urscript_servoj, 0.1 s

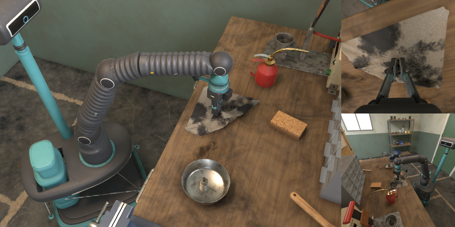R joints 31 20 63 0 97 27, 536 -291 839, 0 0 -100, 85 52 0, 7. Torso joints 148. Camera 135 -962 1804, 19 59 -78, 93 -37 -5
servoj([0.5470, 0.3529, 1.0957, -0.0030, 1.6935, 0.4780])
rq_move(236)
set_torso([0.148])

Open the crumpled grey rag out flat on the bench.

servoj([0.5430, 0.3588, 1.0873, -0.0025, 1.6961, 0.4819])
rq_move(243)
